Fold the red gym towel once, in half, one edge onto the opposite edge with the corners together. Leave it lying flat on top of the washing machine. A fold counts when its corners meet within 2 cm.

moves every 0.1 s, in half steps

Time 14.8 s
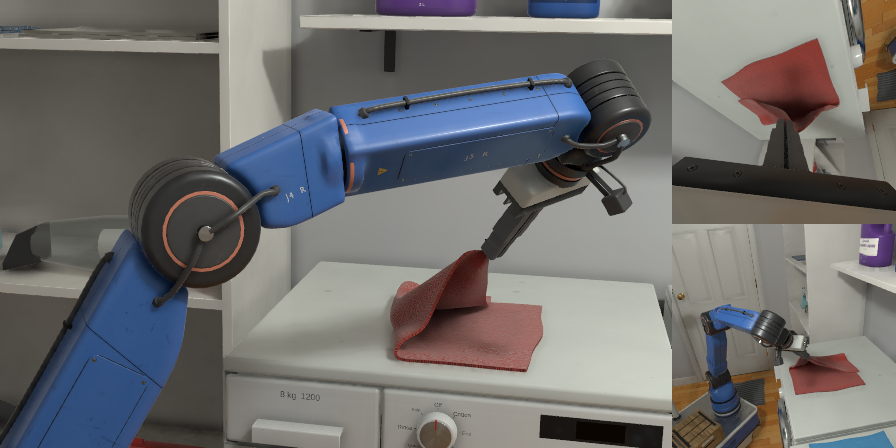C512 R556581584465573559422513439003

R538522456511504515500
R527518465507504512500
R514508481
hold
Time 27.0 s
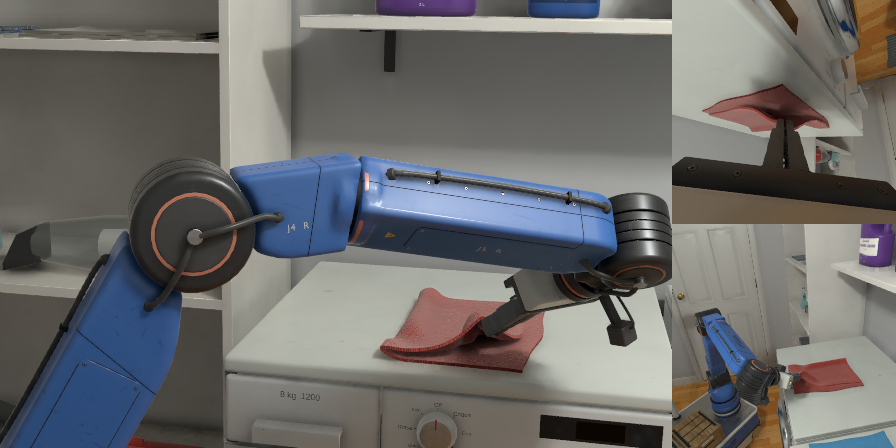C512 R554605573457558570415500448003

R511522480
R506510489
hold
hold
hold
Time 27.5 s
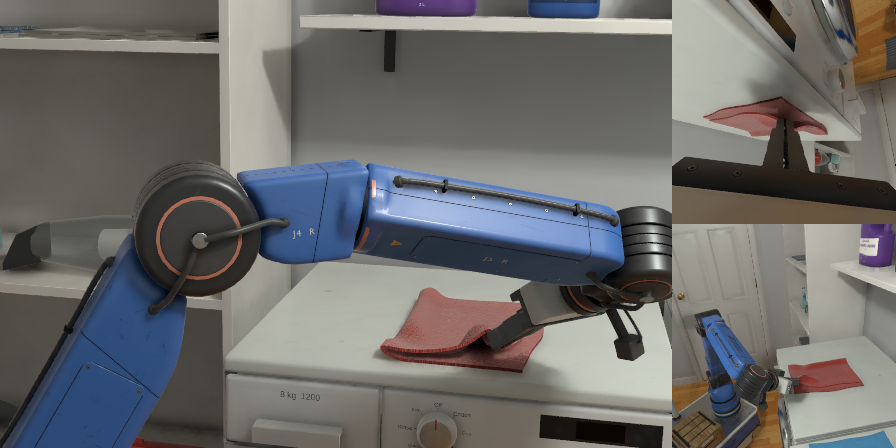C512 R555608571457558569415500448003

R508496492
R514496488
R511496491
R503494497500500500525
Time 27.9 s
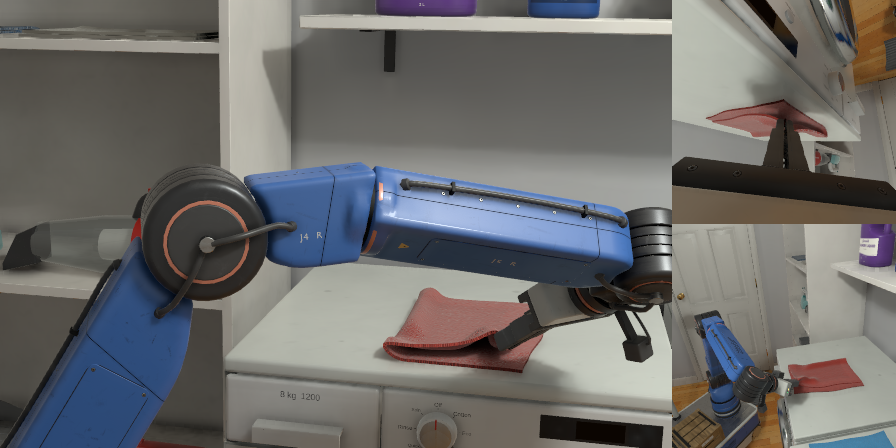C512 R558608570457558569415500448003

hold
hold
hold
hold
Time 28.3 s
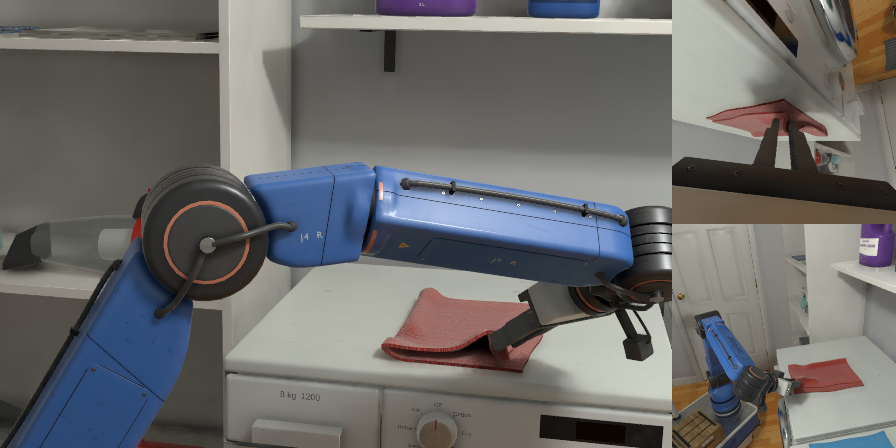C512 R558607570457558569415500448028

hold
R500494496
R507486486
R513474475500500500506
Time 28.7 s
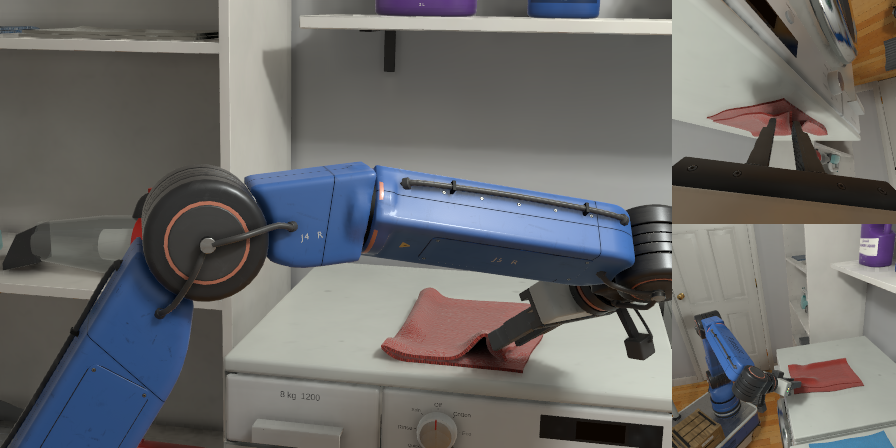C512 R558606569457558569415500448028

R515460470
R514454472
R510454478
R508458484
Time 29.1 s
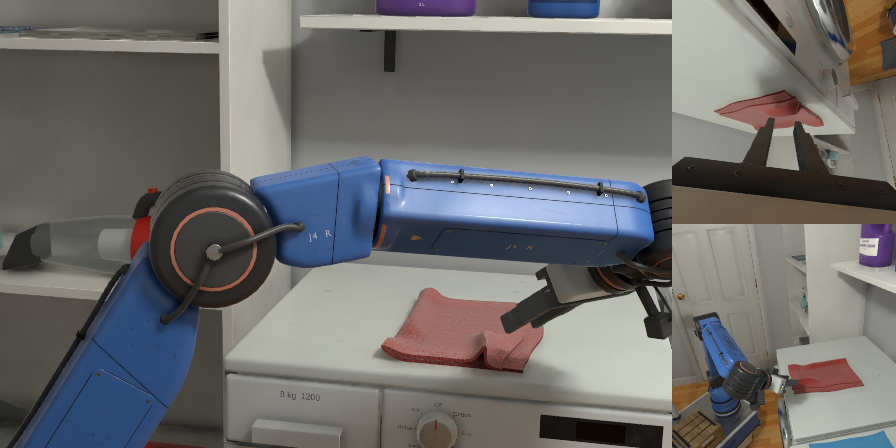C512 R562598564457558569415500448034

R502472490
R500490496500500500503
hold
hold
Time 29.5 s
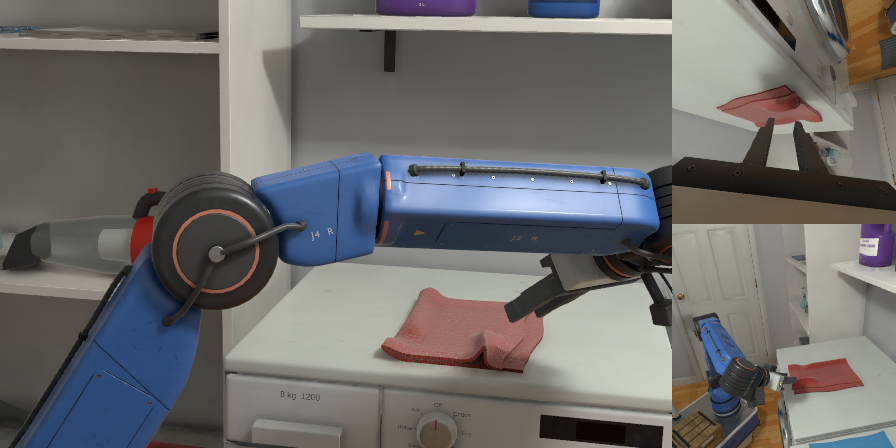C512 R562595563458559569415500448036

hold
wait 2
R496496502496504500500
R493496505488510498500
R490496506481514497500
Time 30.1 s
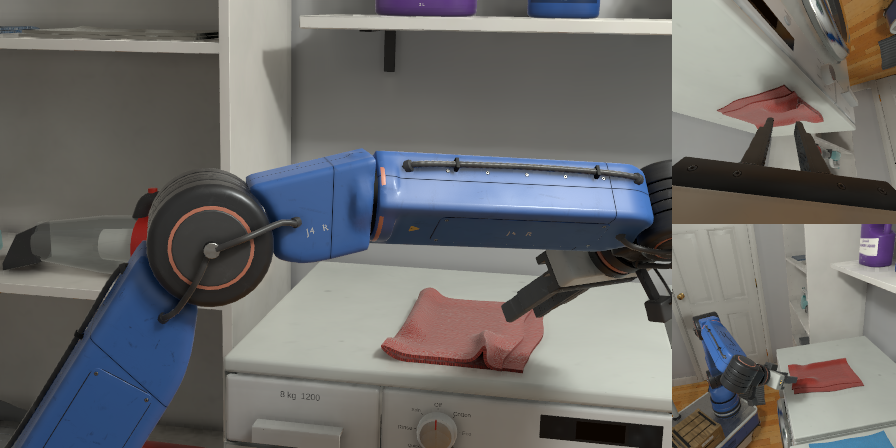C512 R562595564460561568413498451037

R490498506479516496500
R489500509476518495500
R488502512474520494500
R487502510472520495500
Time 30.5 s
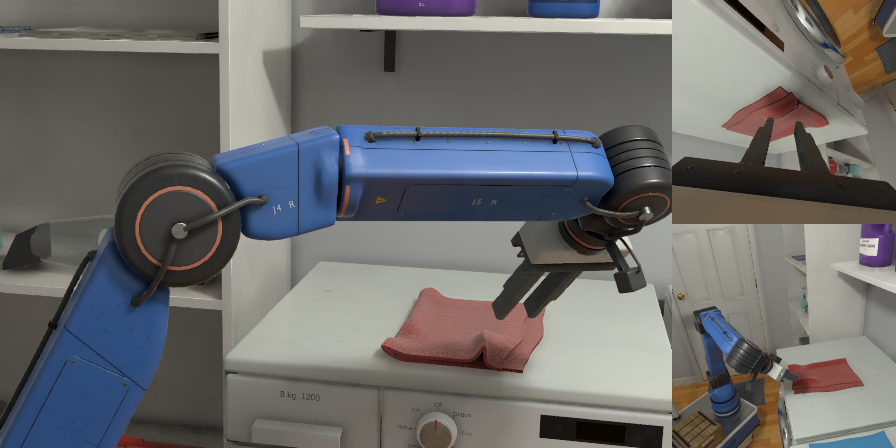C512 R559596566471574561407493464037

R487502510472520495500
R486504508472520496500
R486506508474520496500
R488508507474522494500
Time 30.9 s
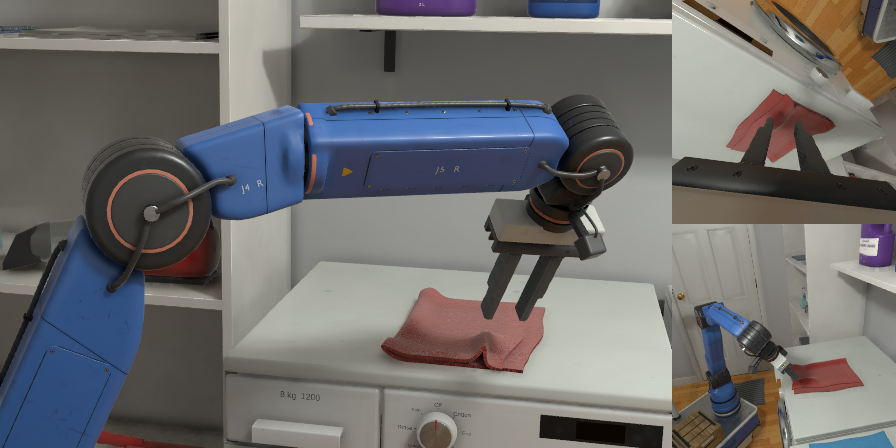C512 R556598568481586548403490480037

R487508505472522495500
R485508506472520496500
R487510505474520496500
R489510505474520496500
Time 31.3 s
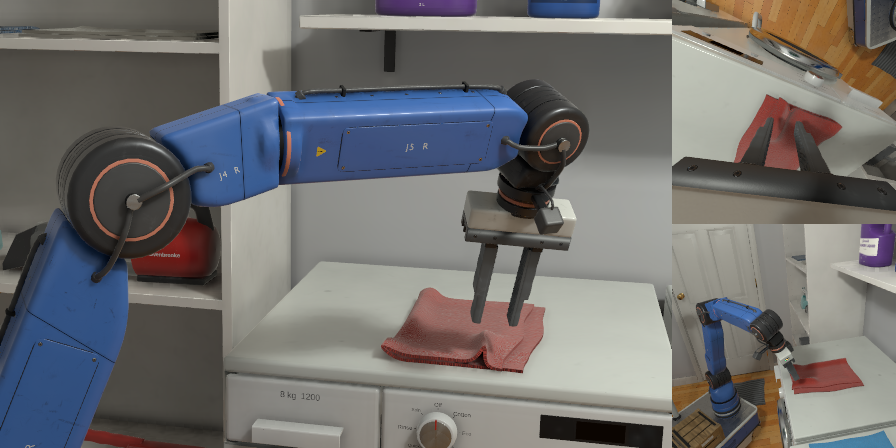C512 R554601570491594531400491497037

R487508505474520496500
R486510504472518496500
R487510501474518496500
R490510502476518495500
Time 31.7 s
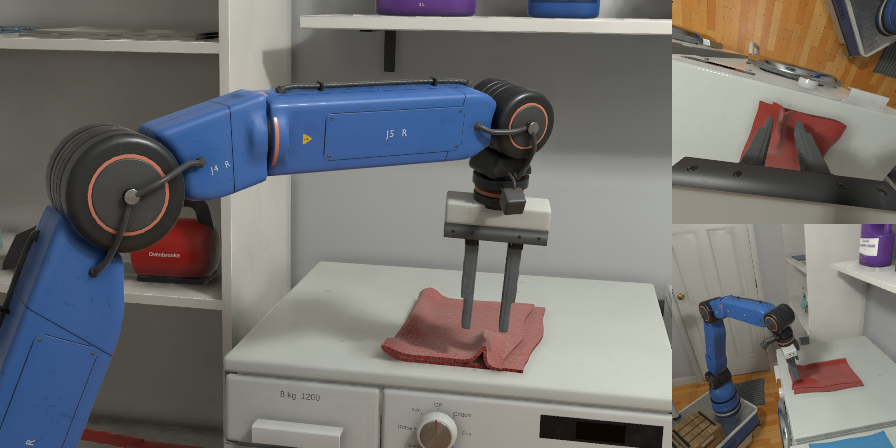C512 R551604571497599513401496513037

R492506501479514496500
R494504500484510498500
R495504498491508499500
R496500500496506500500
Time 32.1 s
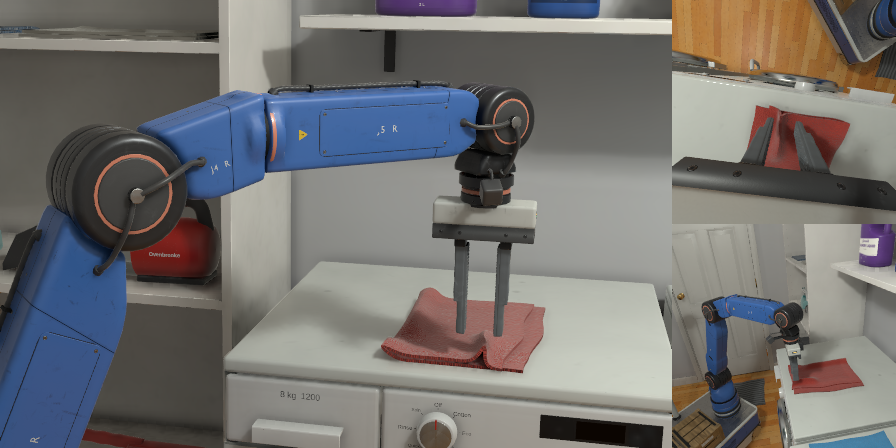C512 R550606572500600501403500522037

hold
R499496498
hold
R498500496
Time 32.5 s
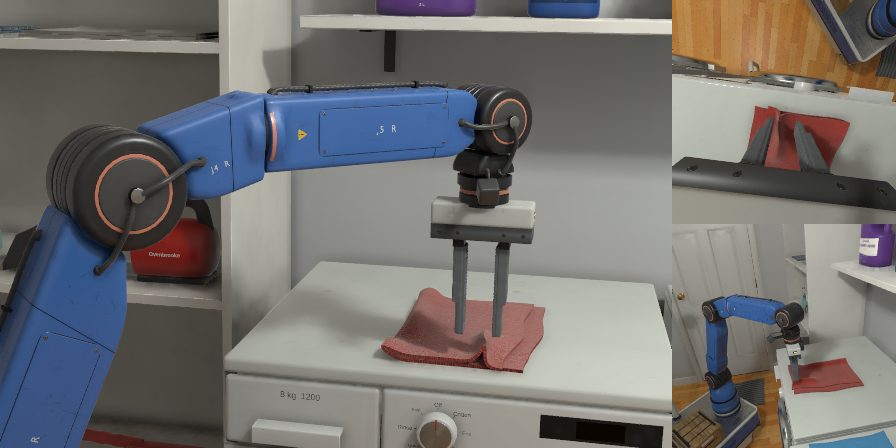C512 R549606572500600500403500523037

R500512496
R500524496
R500530496
R500528494
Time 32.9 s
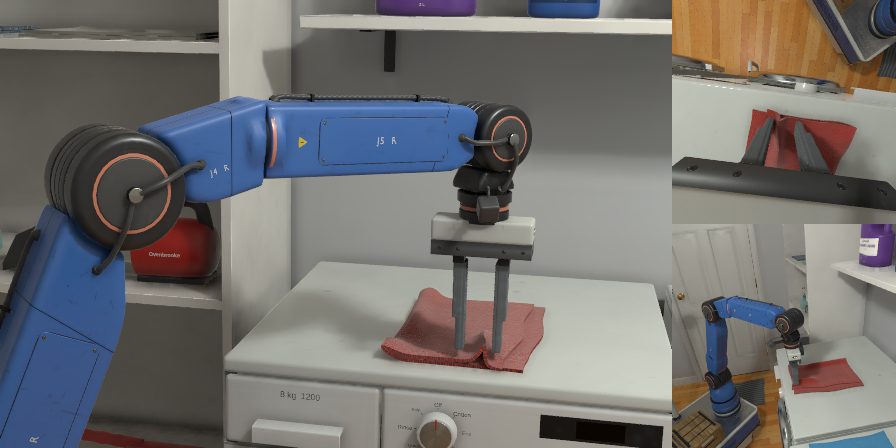C512 R550612571500600500403500524037

R500522494
R498514496
R499506498
R499500498500500500497
hold
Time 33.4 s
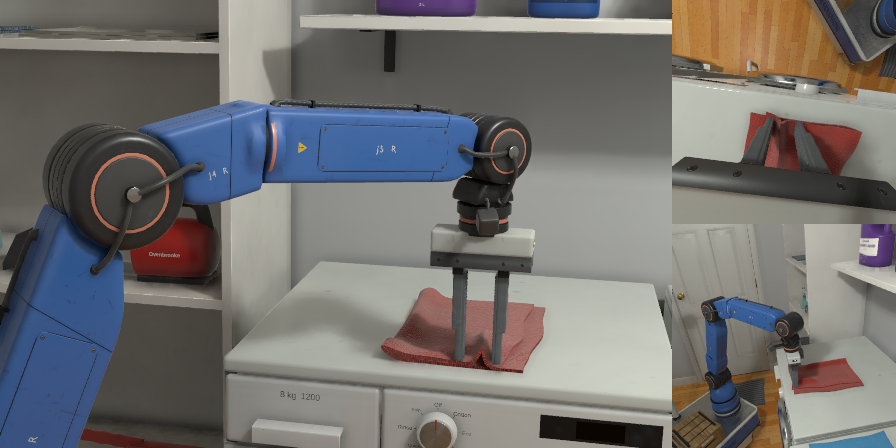C512 R550615571500600500403500524037

hold
R499500498500498500496
hold
R499498498500500500503
hold
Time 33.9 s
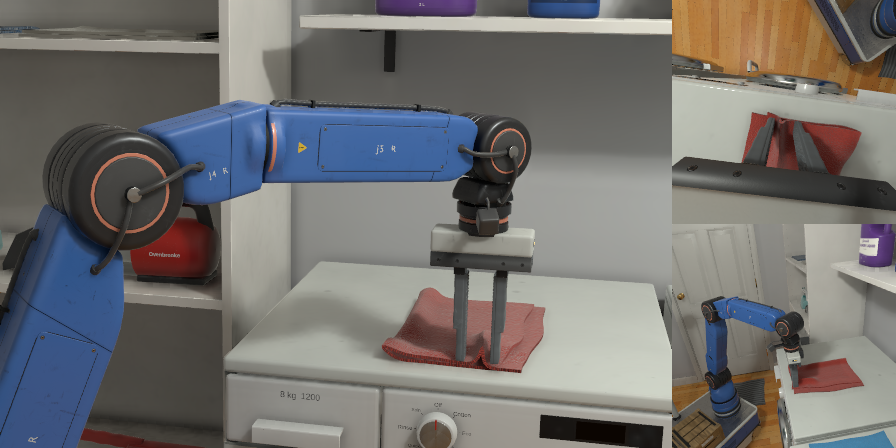C512 R550615571500600500403500523033

hold
R503500497500500500508
R507500495500500500515
R508500494
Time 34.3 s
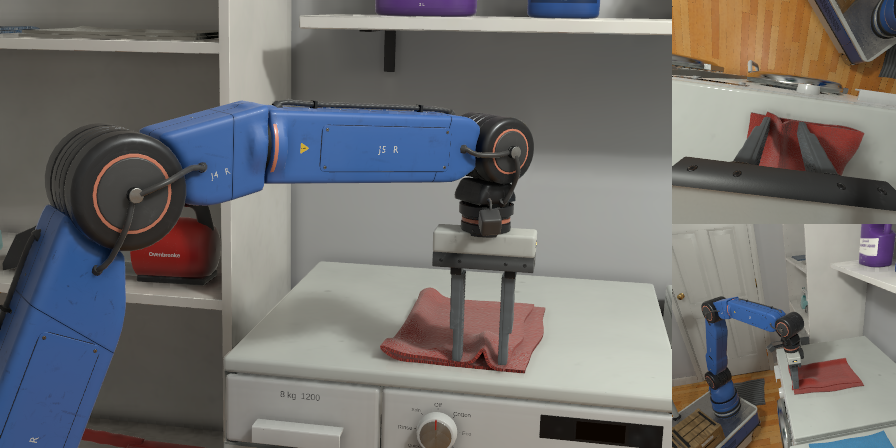C512 R550615571500600500403500523048

R509500496500500500507
R509500496
R507500497500500500507
R507500495
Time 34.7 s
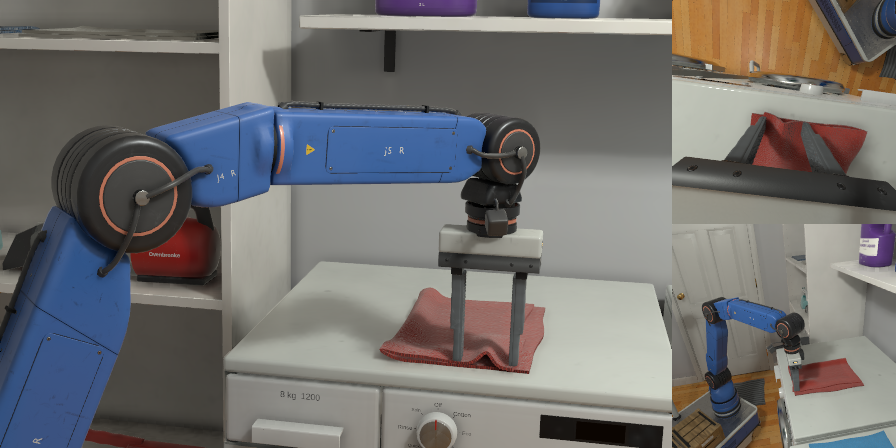C512 R552615570500600500403500523061

R507500495
hold
hold
hold
R501500497499500498500
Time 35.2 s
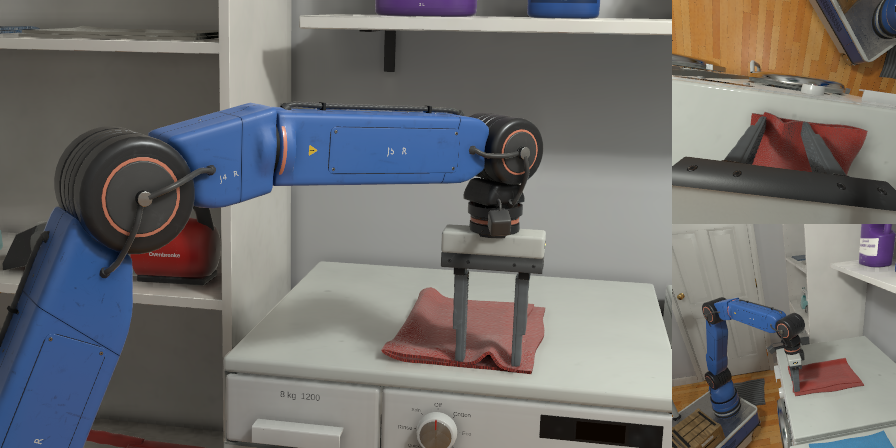C512 R553615570500600500403500523061

R501500497499500498508
R503500497
R507500495500500500516
R510500494
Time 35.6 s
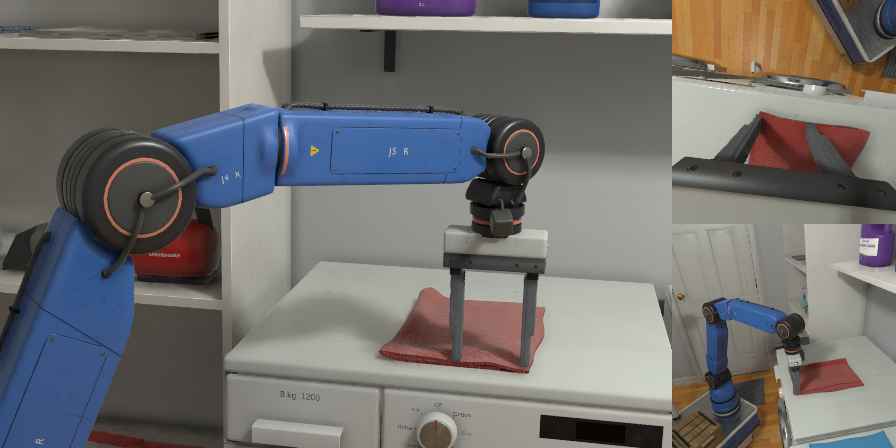C512 R554615570500600500403500523077

R508500494
R505500496499500498500
R503500497
hold
hold
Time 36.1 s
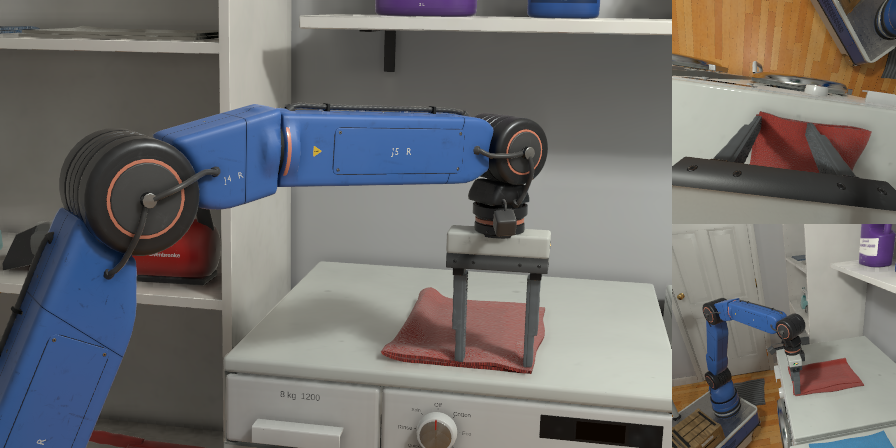C512 R555615570500600500403500523077

R502482499
R503464503
R507450517503504497500
R511444532505510496497
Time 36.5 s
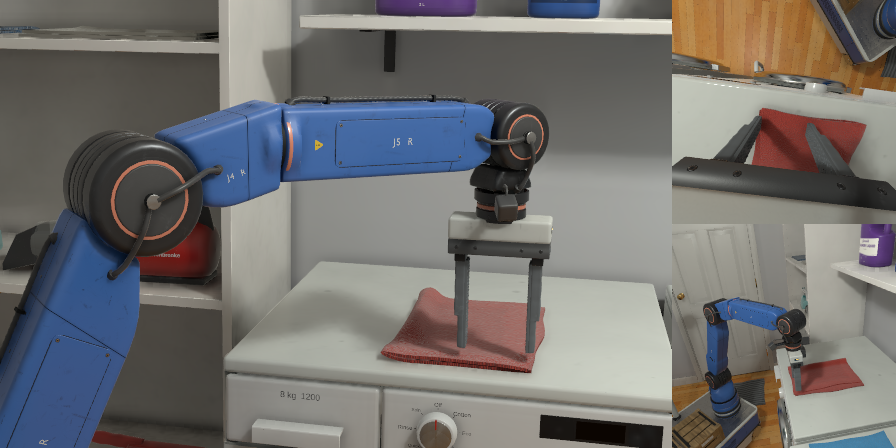C512 R556609572501600501403501524077

R519450551508518494500
R526460567514524492500
R529472575515528489493
R530484576515530489500
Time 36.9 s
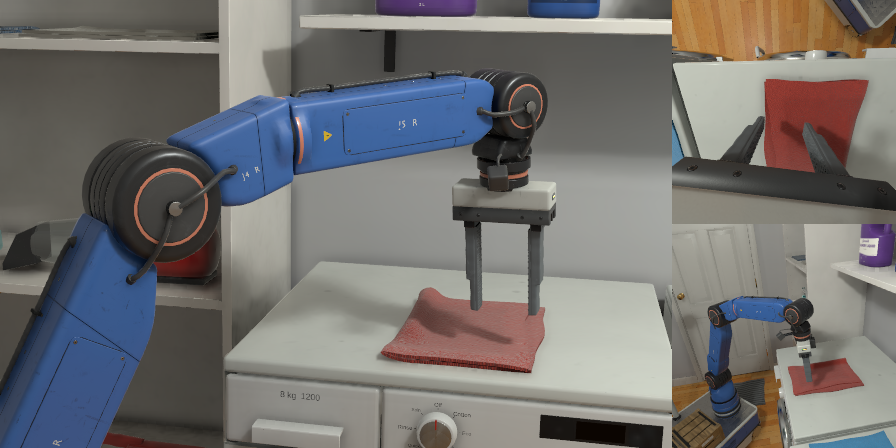C512 R561601585508599508409504540067

R529492579515530489493
R531496578515528489500
R531500578517528489493
R531504578517528489500
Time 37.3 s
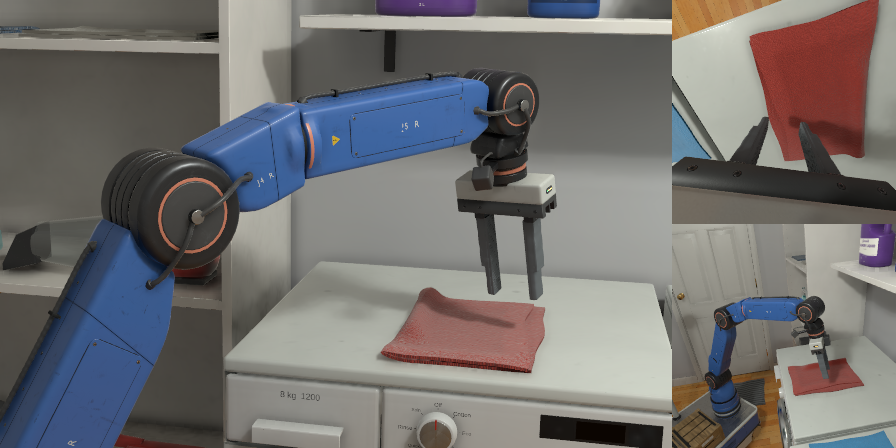C512 R567601603518597515420505560053

R531506578515528489493
R531508578515528489500
R531510574515528489493
R529508570515528489500
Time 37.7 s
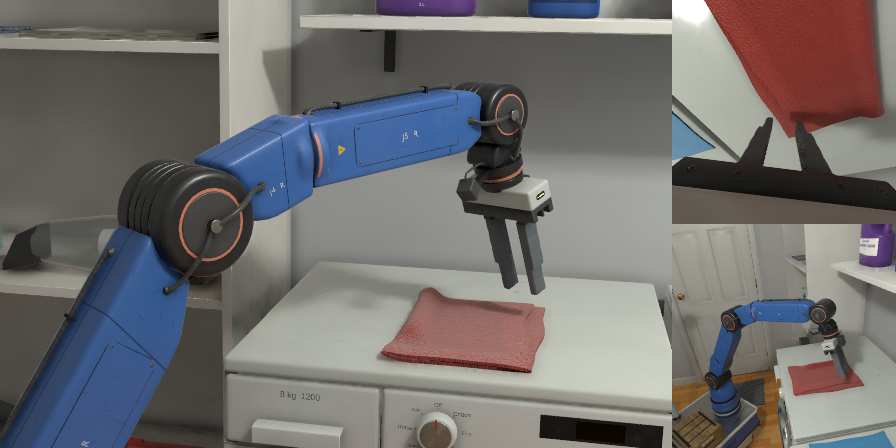C512 R574603621528594520435503576039

R526510563513524490497
R521508554511520491500
R518506542508512492500
R511504532
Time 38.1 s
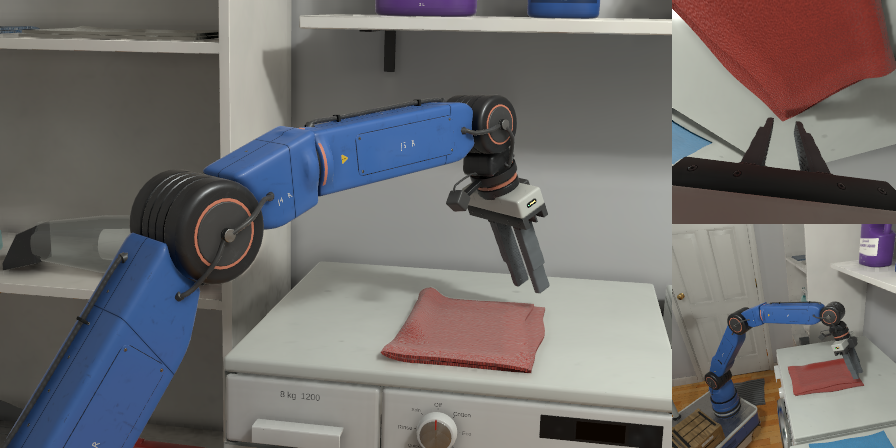C512 R579606633537590522447500585036

R505500517
hold
hold
hold
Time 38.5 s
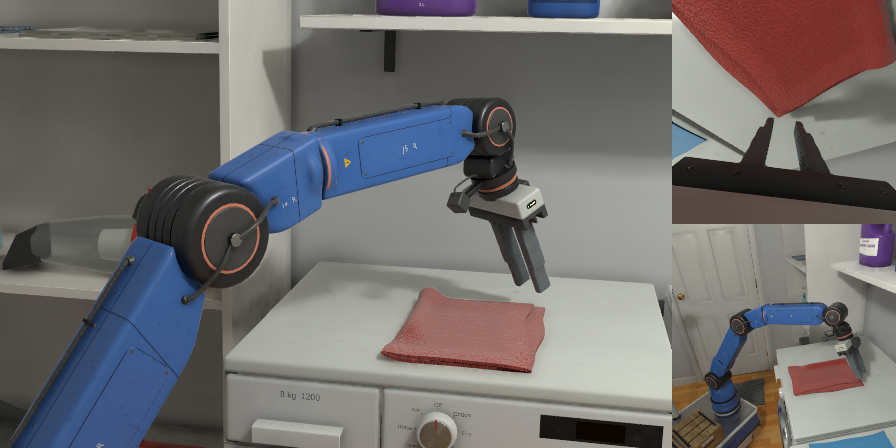C512 R580606636537590523447500585036

hold
hold
R500494496
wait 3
R503516497
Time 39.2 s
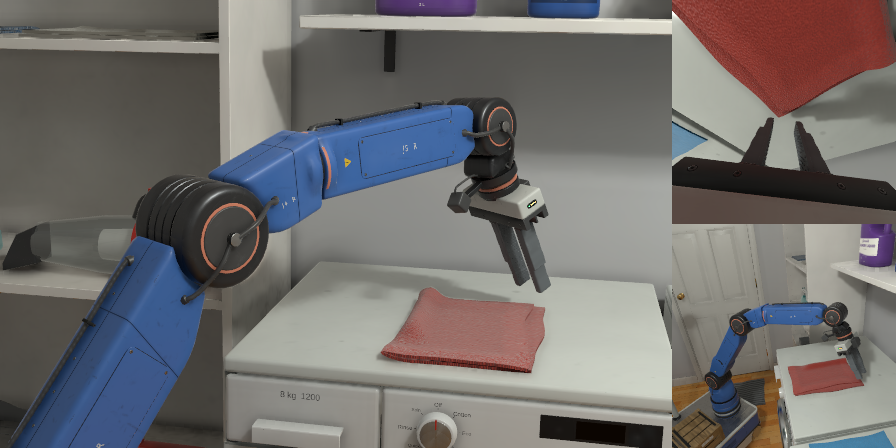C512 R580606635537590523447500585036

R506536498
R506538498
R501526497
R501512497
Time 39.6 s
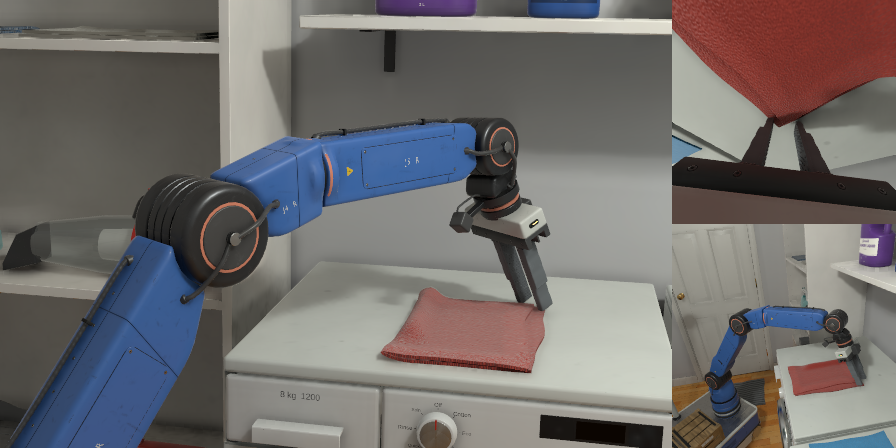C512 R581614635537590523447500585036

R499502498
hold
hold
R499498498
R499494498501500502493
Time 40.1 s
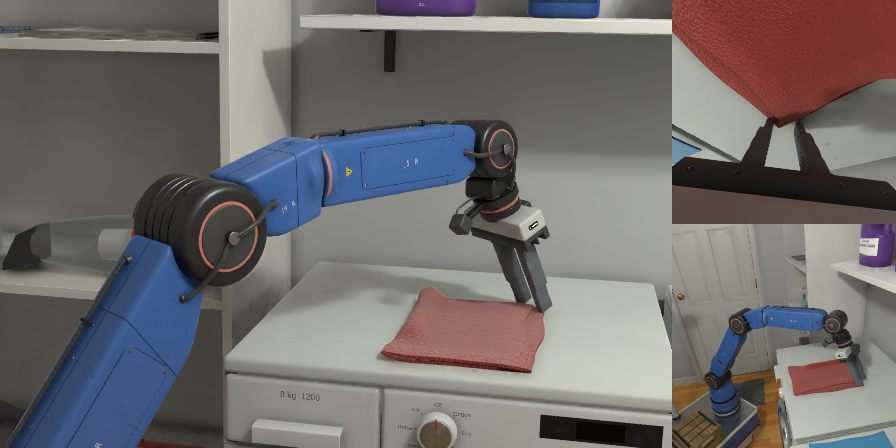C512 R581614635538590523447500585036

hold
hold
R499496498500500500504
R501496497500500500493
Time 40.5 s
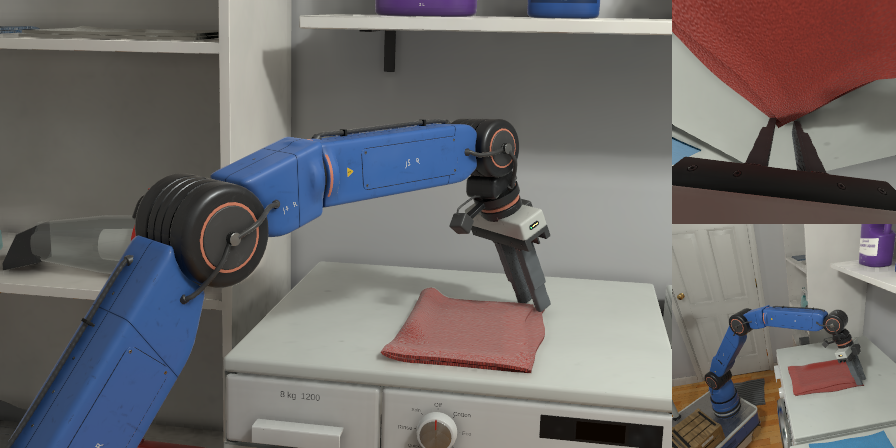C512 R581614635537590523447500585030

hold
R499496498
R499496498500500500504
R499496498500500500493
hold
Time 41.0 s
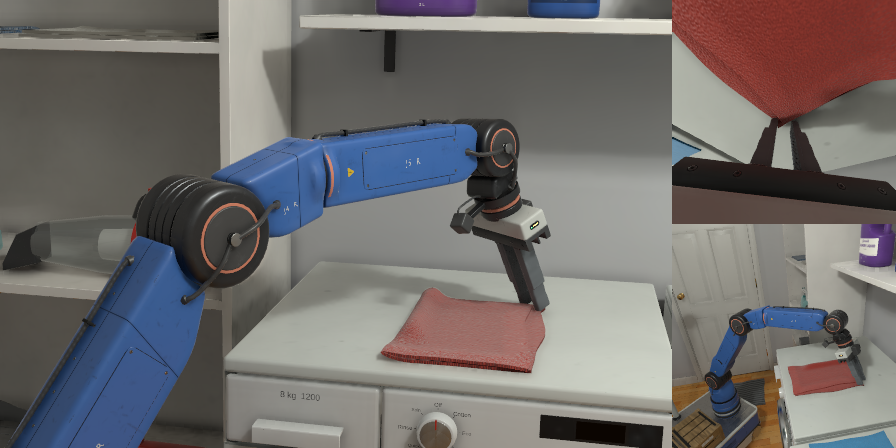C512 R581614635537590523447500585023

hold
R499496498500500500504
R499496498500500500494
hold
hold
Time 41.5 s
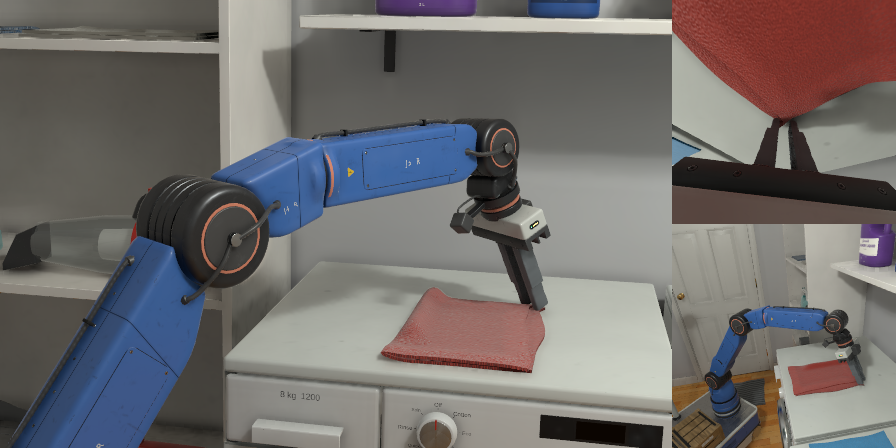C512 R581614635537590523447500585017

R499496498500500500504
hold
R501496497500500500497
hold
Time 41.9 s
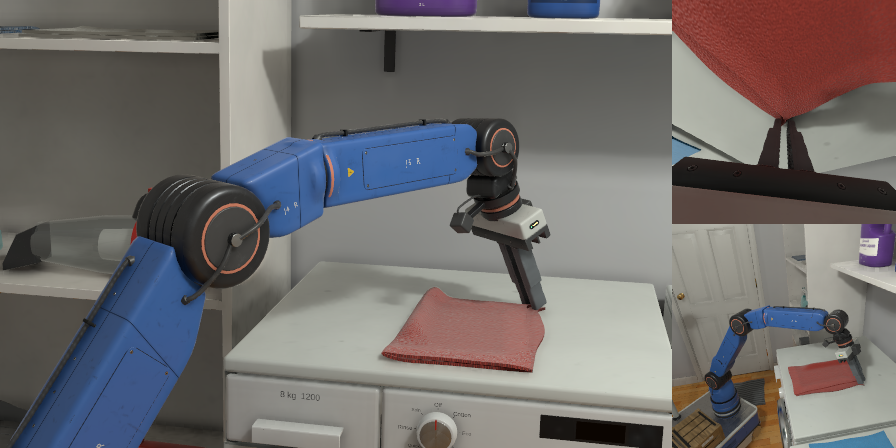C512 R581614635537590522447500585011

R498496496
R498496496502500499504
R499496498502500499504
hold
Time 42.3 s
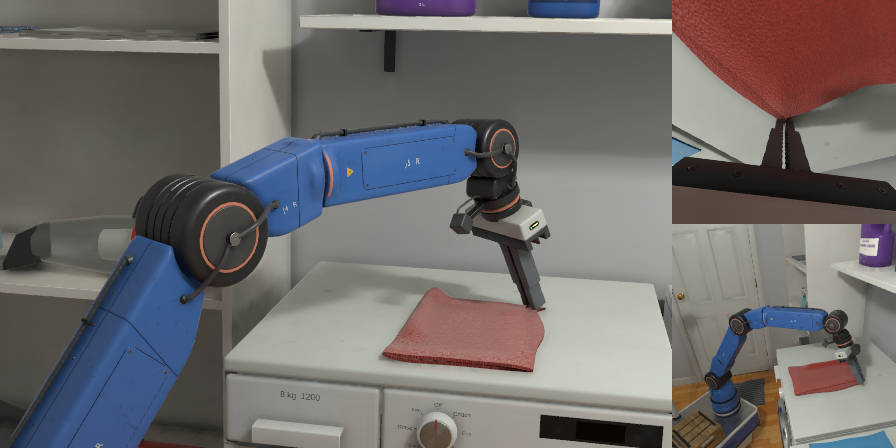C512 R581614635537590523447500585006

hold
hold
hold
R501494497500500500504
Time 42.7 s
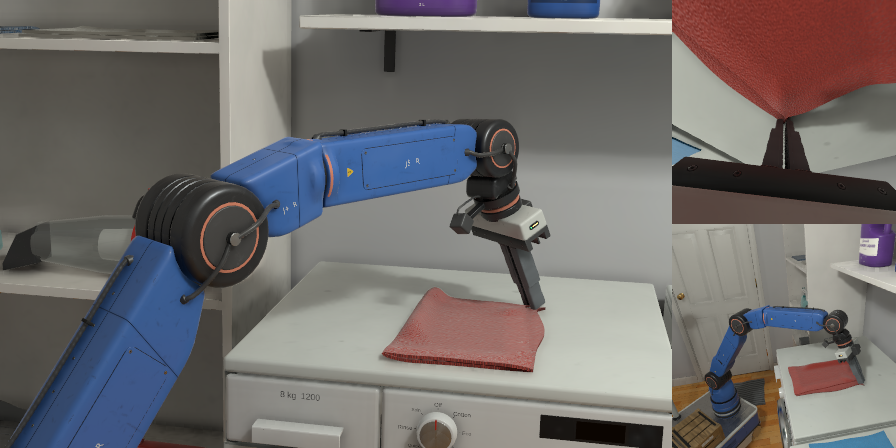C512 R581614635537590523447500585004

R503482497
R506474498
R510478498
R514488498
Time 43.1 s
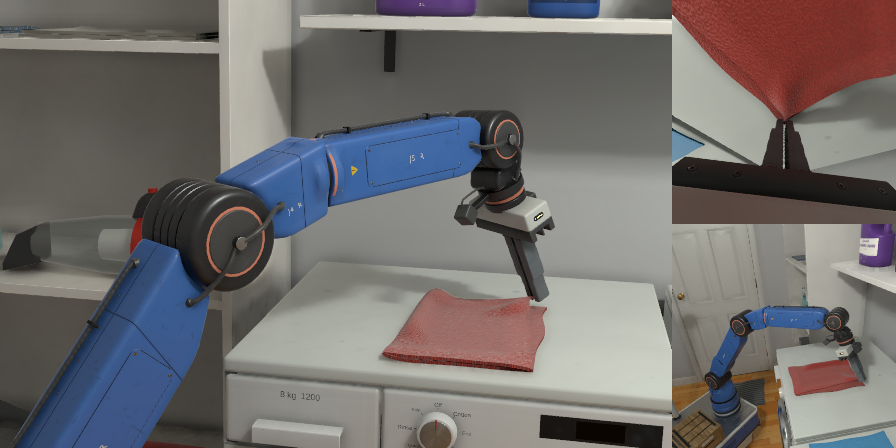C512 R583611635537590523447500585004

R510502498
R504512498
hold
R499500498
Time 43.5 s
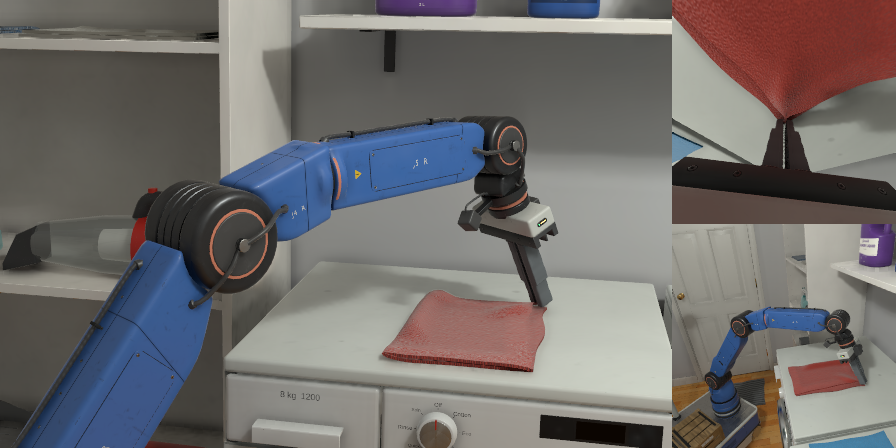C512 R584613635537590523447500585004

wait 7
R499494498500500500520
hold
R499496498
R499496498
hold
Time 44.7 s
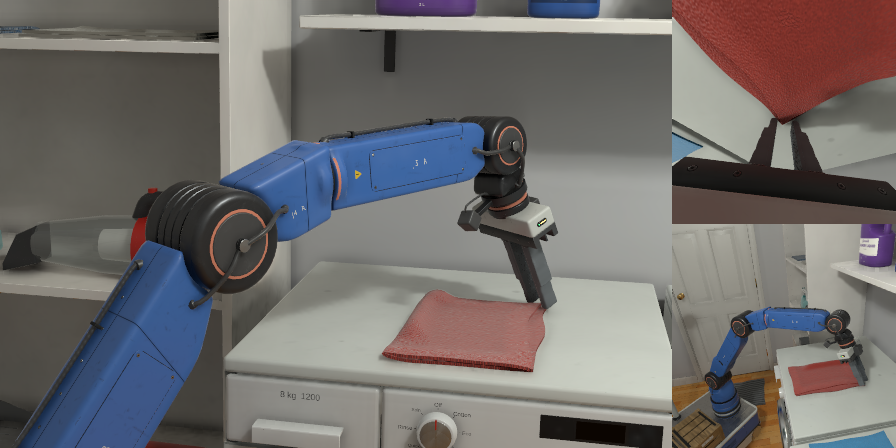C512 R584613636537590523447500585024

hold
R498484496
R496464495
R489442489
R480430482
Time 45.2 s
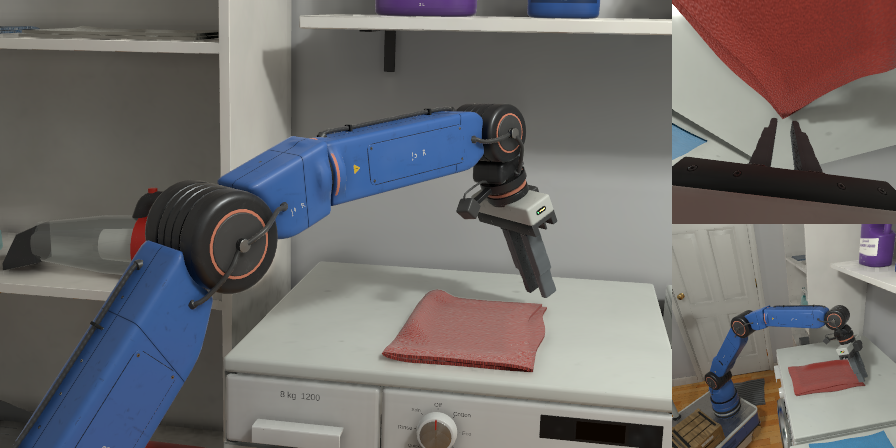C512 R583607635537590523447500585024

R466424471500500500504
R453426459
R442430450500500500508
R436442445
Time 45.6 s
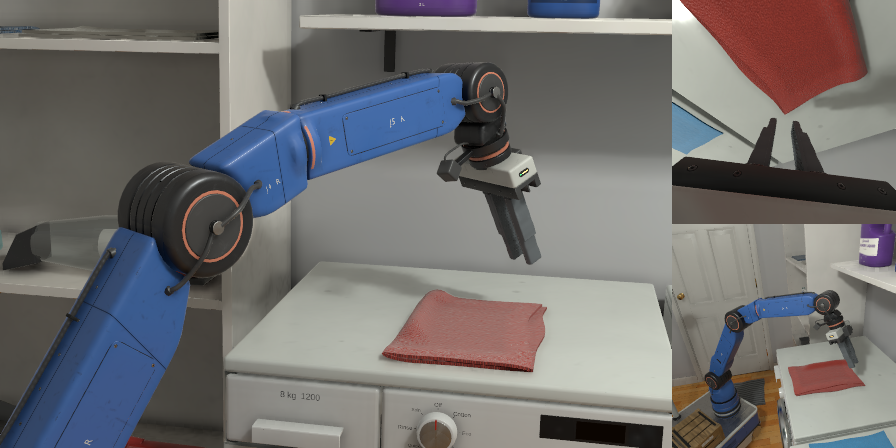C512 R573592627537590523447500585032

R430454441500500500504
R426462438
R425466436501500502504
R425472436
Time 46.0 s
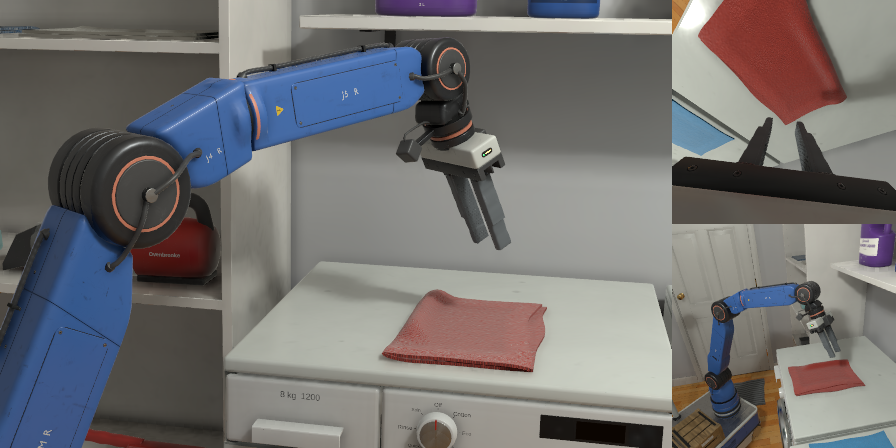C512 R558584614538590523447500585040

R428476437
R433480443
R442486450
R453490459
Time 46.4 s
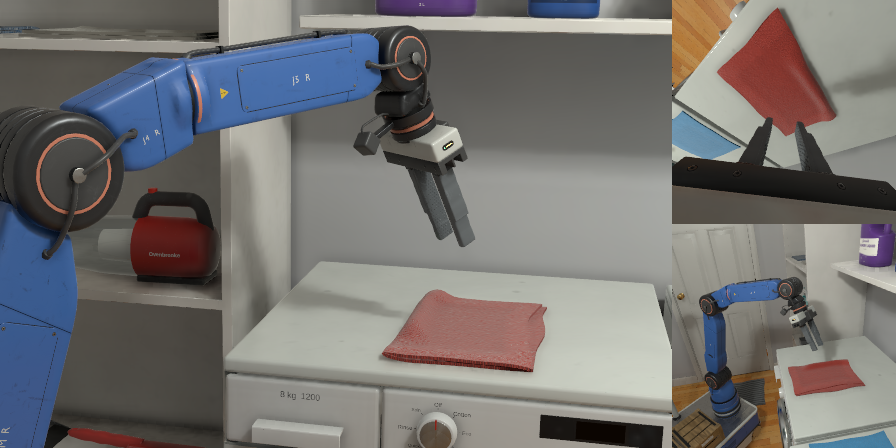C512 R544581602537590523447500585040

R469492472
R486494486
hold
hold
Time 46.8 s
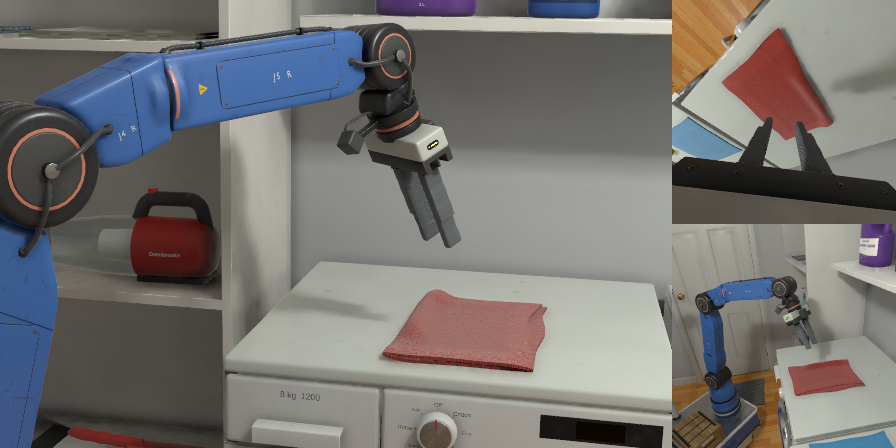C512 R540581599537590523447500585040

hold
hold
hold
hold
